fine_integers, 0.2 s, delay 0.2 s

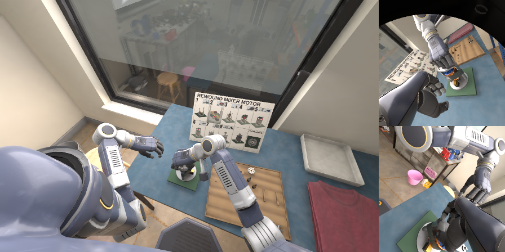R 339 147 133, 0 0 -100, -26 97 0, 0, tips 19 37 105, 19 56 108, 6 44 72, -10 40 65, -21 40 58. L 350 287 154, 10 -18 -98, -46 87 -21, 19, tips 15 -30 125, 21 -64 125, 4 -65 126, -12 -65 122, -28 -67 109. Base. Camera 105 28 764, 60 22 -77, 34 -94 0
33924,14676,13256,-4079,31121,34,0,1851,3745,10492,1912,5564,10827,649,4443,7163,-952,4042,6476,-2130,4002,5781,34986,28652,15393,-7390,29811,-3089,1937,1499,-2987,12464,2097,-6395,12528,413,-6452,12553,-1245,-6519,12166,-2755,-6743,10947,0,0,0

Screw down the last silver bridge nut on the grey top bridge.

33885,14638,13230,-4082,31119,38,498,1361,3346,10511,2318,6050,10816,648,4442,7127,-956,4051,6476,-2120,3998,5779,34977,28638,15399,-7389,29811,-3072,1935,1510,-2953,12471,2095,-6415,12533,414,-6439,12607,-1248,-6566,12168,-2746,-6727,10944,21,0,-2
